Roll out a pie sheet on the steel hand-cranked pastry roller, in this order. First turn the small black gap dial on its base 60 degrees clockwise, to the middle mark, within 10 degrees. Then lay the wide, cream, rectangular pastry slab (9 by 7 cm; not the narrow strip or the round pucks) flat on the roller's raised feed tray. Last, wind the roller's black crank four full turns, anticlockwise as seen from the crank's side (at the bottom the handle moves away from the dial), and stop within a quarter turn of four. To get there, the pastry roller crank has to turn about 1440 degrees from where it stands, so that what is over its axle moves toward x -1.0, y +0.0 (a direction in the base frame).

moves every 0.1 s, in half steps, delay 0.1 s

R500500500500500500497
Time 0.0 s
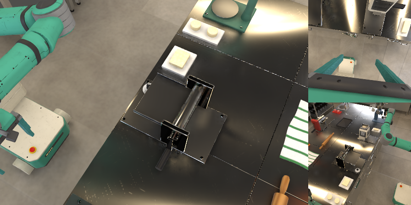C561 R389725329500600500452500412128e421673419

R507504508
R519510521499496498494
R538518537499494496500
R555526552498492494494
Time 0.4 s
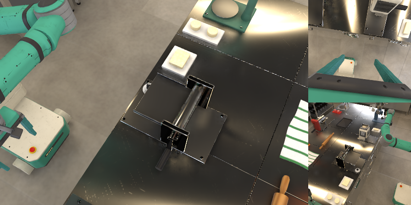C561 R392727332501600500453500412119e421673422

R564532565498490494500e511518584
R567534568498490494493e507518590
R570534569498488494500e503522589
R570534569498488494494e499526586
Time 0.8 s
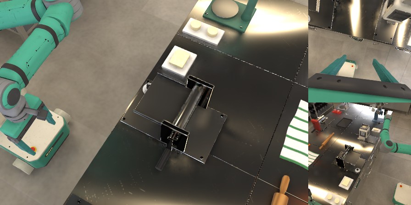C561 R407734346505600498460500408106e423678439

R568534570497490493500e497524585
R568534570497490493493e491524583
R570534569500488494500e489524577
R570534569500488494494e486524574
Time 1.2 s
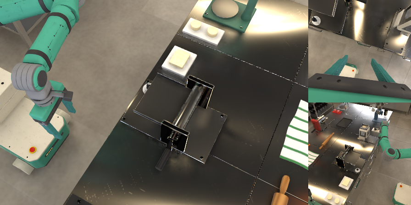C561 R422742362510599496468500405093e423683458

R570536569499490492500e483526573
R570534569499490492493e480524570
R570534569498488494500e479524566
R570534569499488492493e477524563
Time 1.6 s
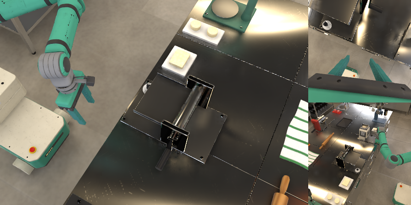C561 R438749377515599496476500403080e419689474

R568534570499490492500e477524556
R566534571499490492494e476524554
R571532571499488492500e477522550
R570534569500488494494e476522544
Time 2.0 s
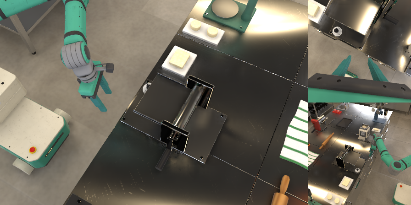C561 R455758395521598497485500401067e413696490

R568534570500490494500e477524541
R569534572499490492493e477522539
R568534570499488492500
R568532570501488491496
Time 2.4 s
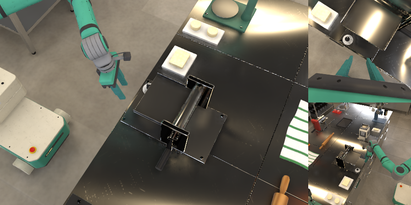C561 R468765409525597498492500400054e409700497

R561530564502490493500e485518523
R551526553500492494500e488514518
R539518539500494494500e490512513
R527512526500496496500e494508507
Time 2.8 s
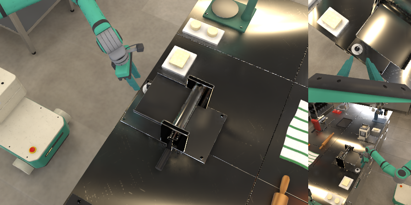C561 R481772423530595500500500400050e404705502

R516506513
R507502506500498500503
R503500503
R502500499499500498497
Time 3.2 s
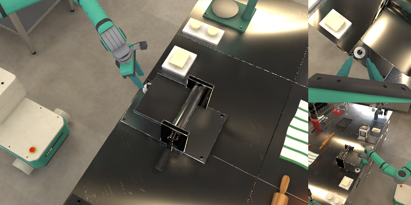C561 R484773425530595500501500400053e404706503

hold
R497500499
hold
hold
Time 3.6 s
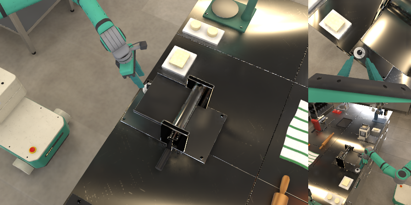C561 R484773424531595500501499400049e404706503

R502500499
R508510499501500502503
R515524501
R523538499
R525542499499500498493
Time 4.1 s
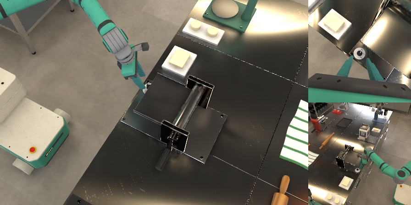C561 R486775425530595500501500400052e405708502

R523544499e506520489
R518540502
R513530499
R508522499
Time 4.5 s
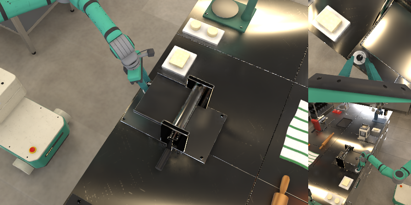C561 R491786425531595500501500400045e407714499

R503512497
hold
hold
R499498503500498500478
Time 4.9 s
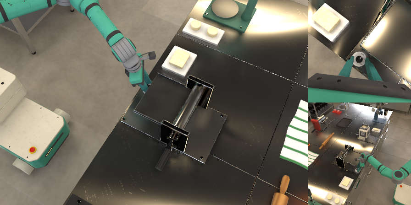C561 R492788424531595500501500400045e407715498

hold
hold
R501500497
hold
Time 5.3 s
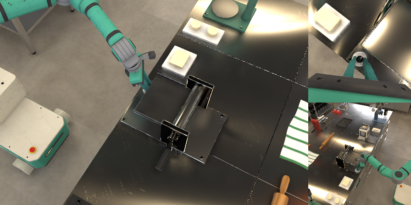C561 R492788425531595500502500400028e407715499

R501500497500502500493
hold
hold
hold
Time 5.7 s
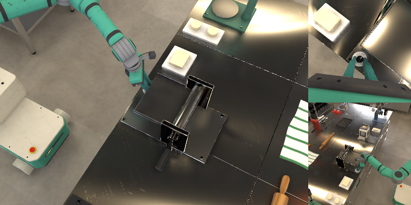C561 R492788425531595500501500400028e407715499

R499500496500510500500
R499500498500520500500
R500500500500530500500
R500500500500536500500e489496515
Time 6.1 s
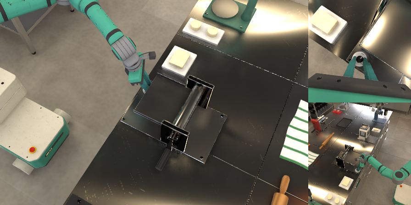C561 R492788425531595497491500400028e406715499

R502498499500538500500e491494514
R502498499500538500500e490500513
R501498497499538498500e490504513
R500498496499538498500e491504510
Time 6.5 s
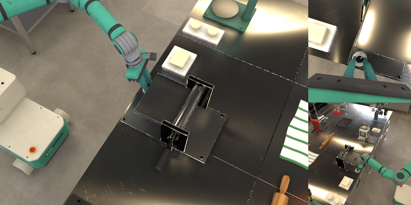C561 R492788425528595488459501409028e404715503

R500498496497538499500e494504507
R500498496498538501500
R500498496498538501500
R499498498497538499500
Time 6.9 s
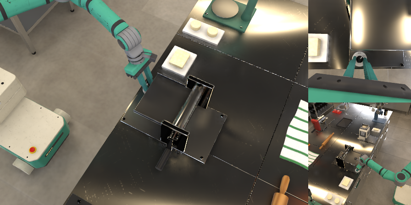C561 R492788425524595481437501422028e403715504

R500498500498538501500
R499498498500536500500
R499498496500530500500e504498494
R499498496498524501500e505498496
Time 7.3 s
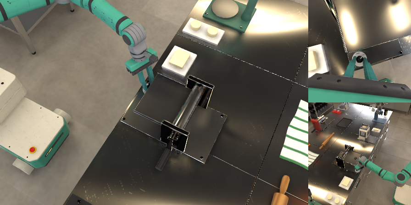C561 R492788425517595475417500445028e403717503

hold
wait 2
R500500500500500500500
hold
hold
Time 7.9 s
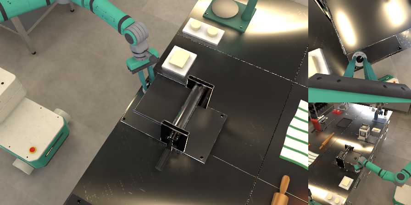C561 R492788425516595474414500450028e403717503

hold
R500500500500500500500
hold
hold
hold
R500500500500500500516
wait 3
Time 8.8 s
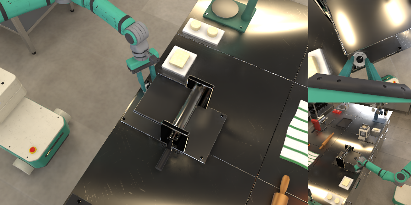C561 R492788425516595474414500450044e403717503

R500500500
R501500502
hold
hold
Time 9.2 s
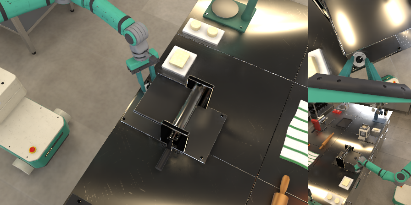C561 R492788425516595474413500450044e403717503

hold
R497482503500500500504
R495460508500498500510
R503444529500494500500
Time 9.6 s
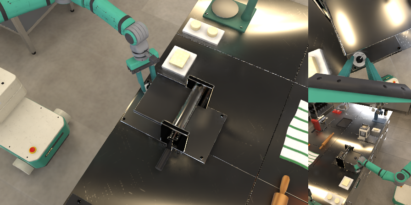C561 R492786425516595474413500450048e403716503

R520440541500490500518e495462510
R546460557501480502500e505468496
R570484565501472504518e516484481
R579498570501468504500e523492472
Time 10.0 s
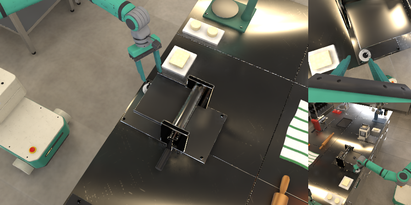C561 R496775435518595476419500442072e402709505

R580500572503468501517e524490467
R578500575504468500500e528490461
R576498573504468500513e529492454
R569498566503472501500e530492452
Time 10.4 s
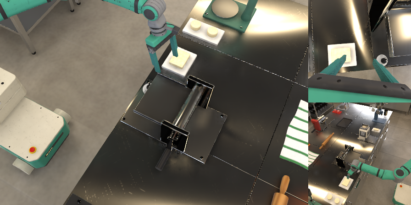C561 R514775451520596481435499424107e408708497

R558500555502476499504
R542500537504482499500
R528500523504490499500
R515500511
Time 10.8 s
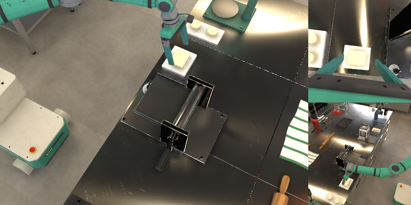C561 R527775463522597486450499413124e415706485

R504502505502498499500
hold
hold
R500516500500500500497
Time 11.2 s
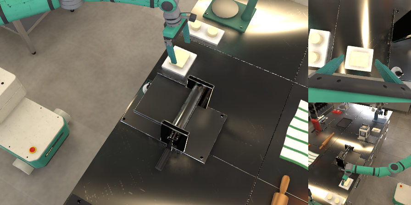C561 R528775464523597487451500413124e415706485

R499532498500500500493
R499544498
R497546499
R497542499
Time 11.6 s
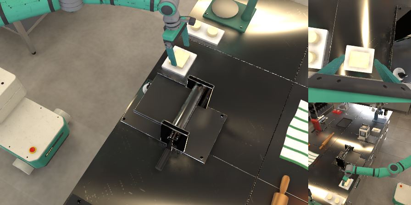C561 R528781464523597487451500413117e415710485

R499528498
R500514500
R500504500500500500503
hold
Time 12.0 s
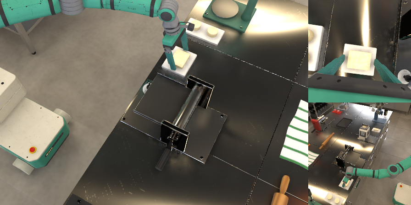C561 R527788464523597487451500413118e415714484

R500498500500500500465
hold
R500500500
hold
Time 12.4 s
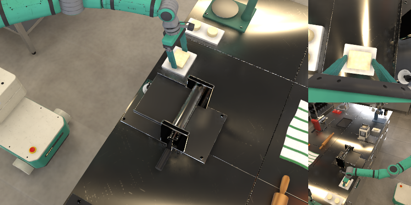C561 R527788464523597487451500413089e415714485

hold
hold
R499484498500500500496e500484504
R498464494
R496438484
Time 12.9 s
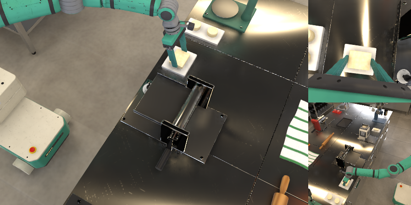C561 R527785463523597487451500413088e415713485

R494422468
R489418449
R485426435e501456497
R485432429e503456492
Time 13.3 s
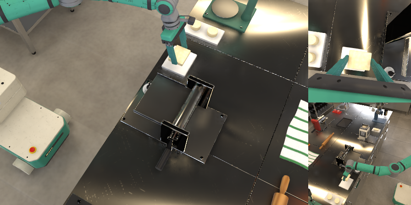C561 R525767453523597488451500413088e415702486

R484434425e506460487
R480442420e505466485
R475450415e505472485
R471462410e506478483
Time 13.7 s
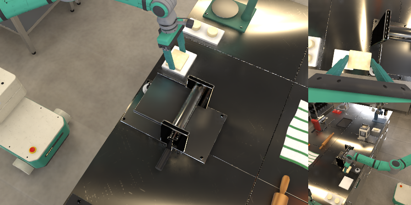C561 R521756438523597488451500413088e415696484

R469474409e507482480
R466484408e507488480
R466494406e510492477
R464498407e511494472
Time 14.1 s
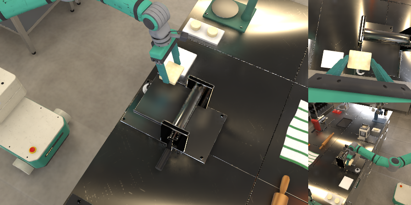C561 R514751417523597488451500413088e417692480

R465504411e511496472
R468516422
R475530441
R485536463
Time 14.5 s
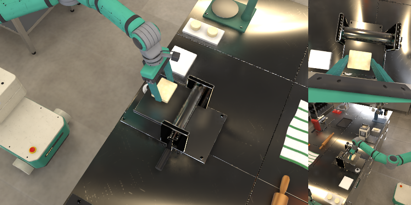C561 R507753399523597488451500413088e419691474

R493534483
R496526495
R500520500
hold
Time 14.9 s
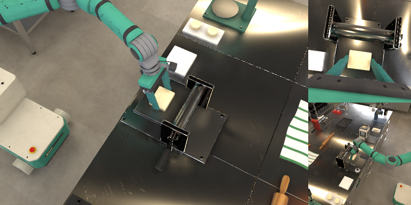C561 R505760396523597487451500413088e420696473

R500504500
hold
hold
R500502500500500500523
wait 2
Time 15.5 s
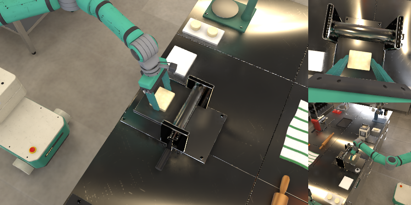C561 R505761396523597487451500413102e420697473

hold
hold
hold
R500480500e499482498
R497460497500500500503e499472498
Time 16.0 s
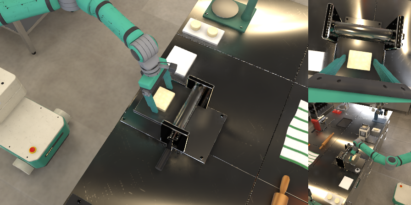C561 R505760396523597487451500413111e420695473

R492448486496496500500e497472499
R485446472491490499489
R478460461485482499500
R475482452478476500485
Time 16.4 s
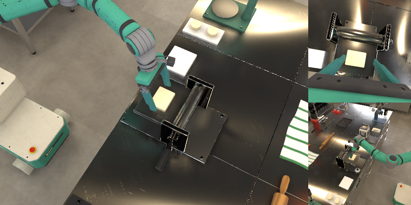C561 R503750391524596484456496410103e420691473

R474494446474474499500e495514519
R471498443474474499495e494512517
R470500441476474499500
R471498443476474499494
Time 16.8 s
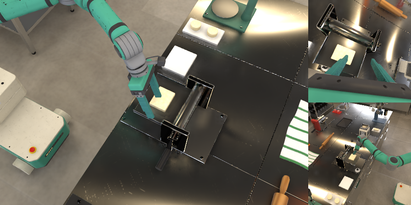C561 R497749379529592472475479405092e419693476

R471498443474474499500
R471498443474474499495e499520509
R473500442476474499500e500518504
R474502446476474499494e501522502
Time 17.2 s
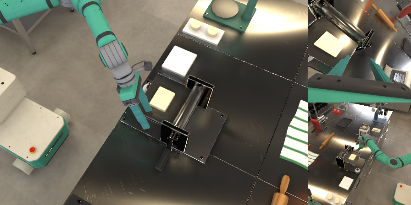C561 R490748365538584462497460409081e418698478

R480506450476474499500e502530499
R484510455476474499495e501536497
R490516457474474499500e502542495
R494520462474474499494
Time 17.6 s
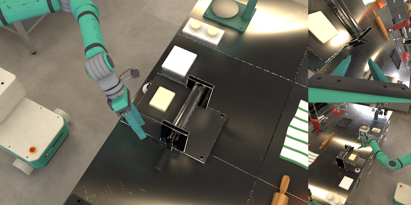C561 R486751355547576455514443419070e419706477

R500524466475474497500
R503530469475474497495
R509534473476474499500e498568484
R515538477476474499494e495570481
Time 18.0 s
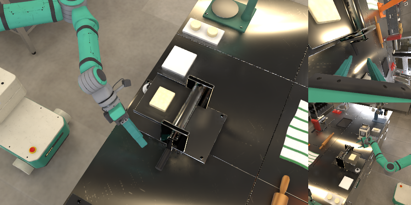C561 R487756348556568452527431433059e419716475

R518544480476472499500e490582480
R522548485475472497495e485590478
R525550488477474496500e480590476
R525550488478474498496e478588472
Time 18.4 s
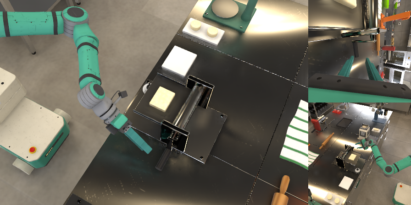C561 R491766344566558453538420453048e417733471

R522544489480476497500e478578472
R519538493482480498500e478564476
R514526497487486499500
R507516497493492498500
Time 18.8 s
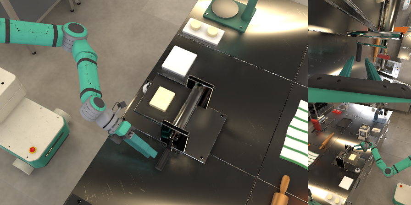C561 R496776342574551457544414474044e411752464

R504508499497496499500
R502502499499498498503
hold
R500500500500500500495
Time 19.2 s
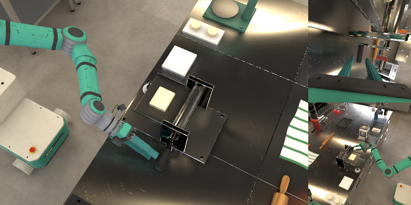C561 R496777342576550458543413476047e411754463

hold
hold
R510506494
R521512488
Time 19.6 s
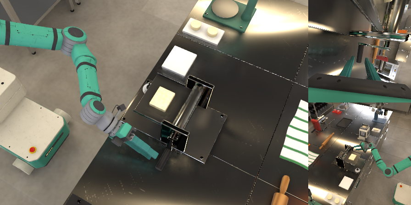C561 R497777342576550458543413476042e411754463

R529518482e507496478
R535522480e510494475
R535524480e508496471
R534522482500500500503e507498474
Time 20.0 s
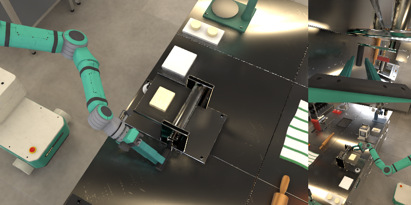C561 R504782338576550458544413475042e412753458

R525516486e505500479
R515510490500500500497e503500486
R507504497
hold
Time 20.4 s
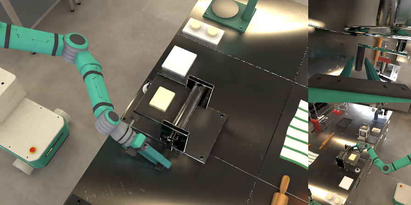C561 R509785335576550458544414475040e414753453

R500500500
R501500502500500500480
R501500502
R501498502
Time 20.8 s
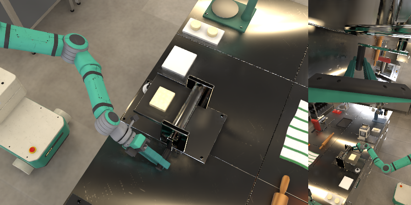C561 R508785335575550458544414475026e413753453

hold
R502498506500500500492
R501498504
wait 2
R516500496
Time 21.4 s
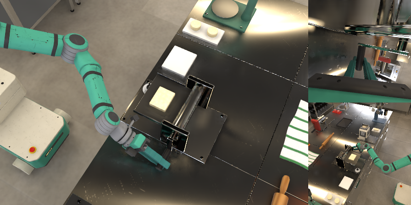C561 R508785335575550458544414475026e413753453

R533500485e510486477
R554494474e522468457
R568484465e525460443
R573466463e530444433
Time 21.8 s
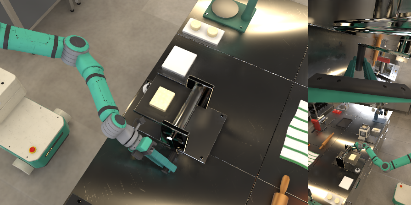C561 R518783329576550457543413476026e417748444

R573448463e528436433
R562428467e525432443
R546414476e522430457
R525402488e518434480
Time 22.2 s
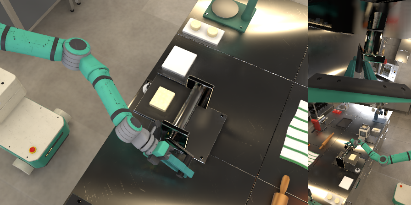C561 R530772323576549457543413476026e421738435

R504390499e515438501
R479390512e514446525
R461398522e510454541
R445410530e505468558
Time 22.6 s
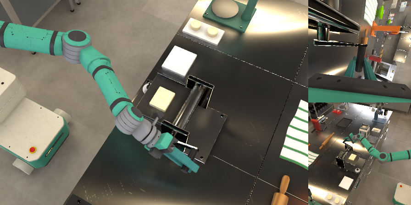C561 R528748324575551458544414475026e425724436

R431424538499500498500e501480568
R419442545e497488574
R412462549e494492573
R407482553e489500571
